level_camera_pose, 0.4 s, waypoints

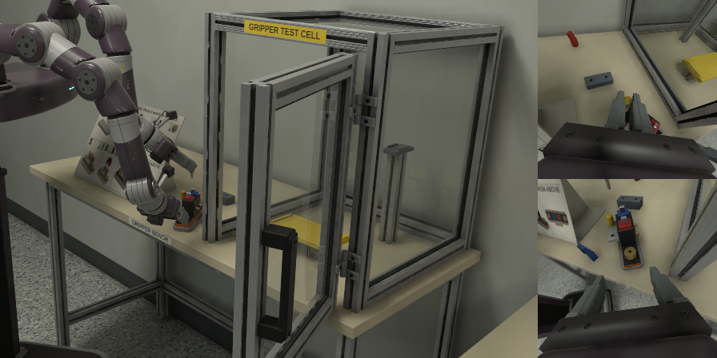R -236 650 1584, 19 62 77, 97 0 -24, 76. L -203 559 1766, 76 61 24, 30 0 -95, 14. Base. Camera 711, 1 32 95, 100 -4 0
R441662646519562577597500476076 L449640692576561524530500405014 B500500500

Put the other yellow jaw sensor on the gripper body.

R441662646519562576597501476076 L439645678578562493492499400000
